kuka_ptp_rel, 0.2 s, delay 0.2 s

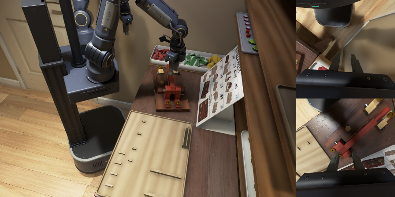R joints -37 22 -63 109 1 53 37, 390 -338 961, 0 0 -100, 87 49 -1, 36. L joints -18 10 -6 130 -26 47 32, 315 178 937, 1 0 -100, 0 100 0, 30. Torso joints 502. Base. Camera -89 -1067 1601, 31 65 -70, 92 -40 3

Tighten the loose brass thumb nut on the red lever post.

END
